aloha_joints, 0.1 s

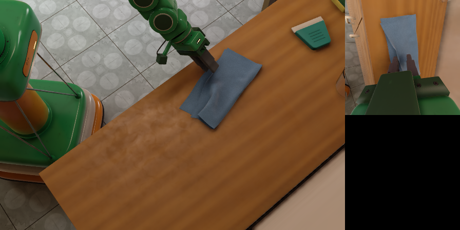R joints -1 12 -20 30 19 -3 -46, 732 14 45, 62 -26 -74, 64 -38 67, 24. Camera 726 -562 1073, -8 37 -92, 99 11 -4
[-0.018, 0.208, -0.355, 0.519, 0.339, -0.048, -0.800, 0.26]

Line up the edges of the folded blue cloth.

[0.018, 0.197, -0.237, 0.504, 0.199, 0.013, -0.904, 0.26]
